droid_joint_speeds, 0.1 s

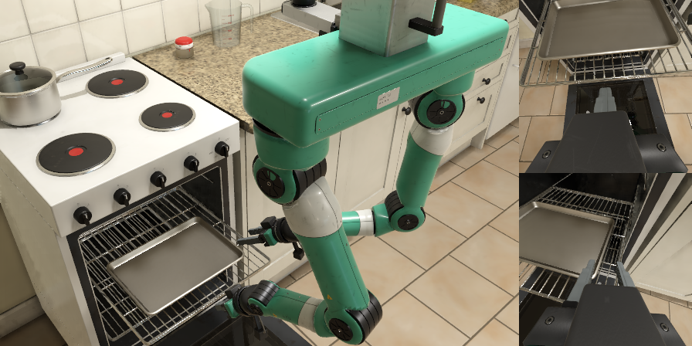R joints -51 -4 88 -41 -44 55, 342 45 626, 77 23 -59, 28 -96 0, 40. L joints 12 -37 107 11 -27 -16, 217 226 580, 69 6 -72, 8 -100 -1, 0. Torso joints 214. Base. Camera -531 674 1643, 64 -49 -59, -61 -79 0

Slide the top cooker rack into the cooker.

[-0.02, 0.00, 0.00, -0.01, -0.01, 0.02, 0.50, -0.12, 0.28, -0.28, -0.19, -0.09, 0.24, 1.00, 0.000, 0.000, 0.000, 0.00]
